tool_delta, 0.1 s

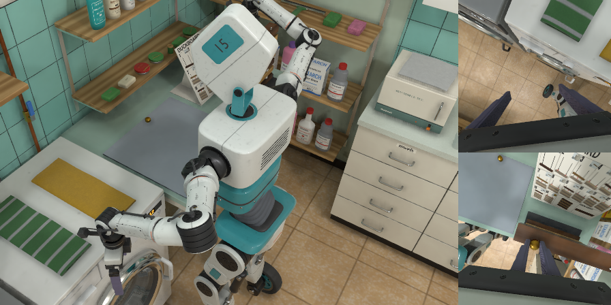R 125 1110 1757, 0 100 0, 34 0 94, 26. L -277 1307 770, 0 100 0, -9 0 100, 128. Base. Camera 2254, 3 71 71, 100 -5 0

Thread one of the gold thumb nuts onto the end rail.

R501501502500500534474 L500500500 B500500500
